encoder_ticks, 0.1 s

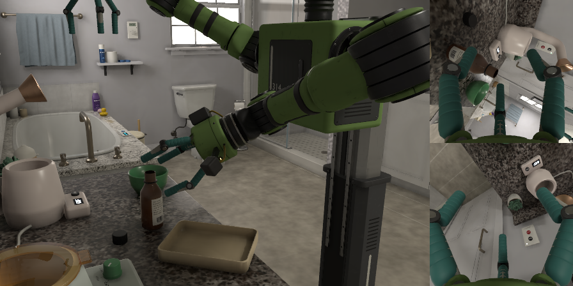R joints 125 35 -94 67 -69 115 -144, 503 -241 386, 0 0 -100, 0 100 0, 102. L joints 99 48 -124 143 4 -61 47, 462 66 138, 77 -43 -48, 63 35 69, 78. Torso joints 728. Camera 671 736 377, -42 -87 -26, -90 44 -1
3471,2448,975,2813,1267,3361,407,102,3177,2596,639,3677,2089,1354,2583,78,728

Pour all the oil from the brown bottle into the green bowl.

3473,2444,974,2806,1268,3364,404,102,3122,2632,605,3661,1908,1428,2545,78,725
